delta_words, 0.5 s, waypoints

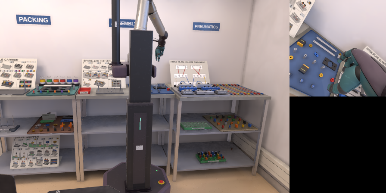R 119 170 1954, 0 100 0, -15 0 99, 45, tips 15 5 124, 15 87 125, 6 43 75, -10 40 66, -21 39 60. Base. Camera 472, 1 25 97, 100 -3 0

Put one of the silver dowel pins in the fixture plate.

R left 1 down 10 near 19 tipaway 0 close 4t500504501i500498500m500501500r500500500l500500500 B500500500
